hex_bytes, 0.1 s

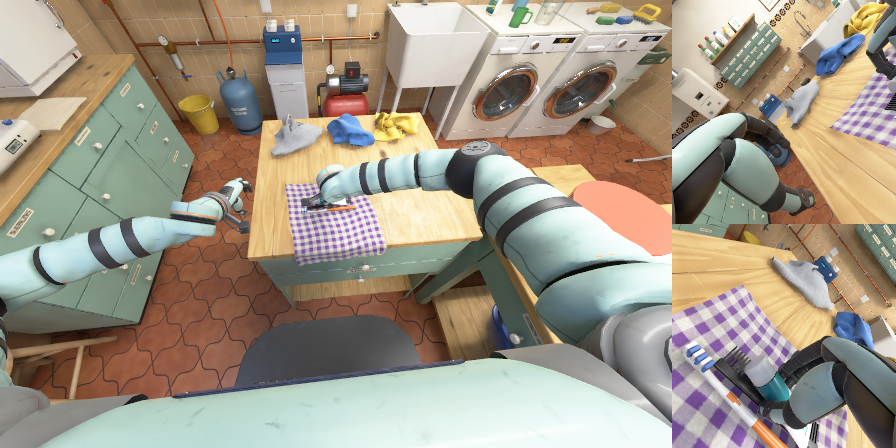R -31 581 456, 0 100 -1, -19 1 98, 21, tips 14 20 104, 18 53 105, 4 55 105. L -242 491 380, 3 94 34, -6 34 -94, 50, tips 13 -8 104, 18 -71 105, 3 -70 105. Base. Head -6 54. Camera 1423, 1 85 53, 100 -1 0

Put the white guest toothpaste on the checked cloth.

7FF80280A800800800EC98008008008008008008008008008008008008008008005FE800800800800800800800800800800800800800800
